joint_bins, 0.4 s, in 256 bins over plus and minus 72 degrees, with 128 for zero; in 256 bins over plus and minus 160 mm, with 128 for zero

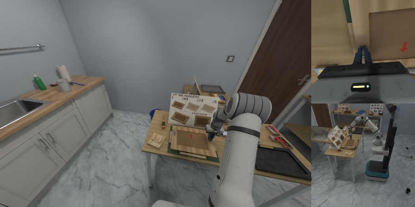R joints 17 42 96 0 42 -15, 608 -164 852, 0 0 -100, 3 100 0, 8. Torso joints 480. Base. Camera 11 166 1531, 82 15 -55, 18 -98 0

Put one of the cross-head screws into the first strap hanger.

128 128 128 128 128 128 13 128 128 128 128
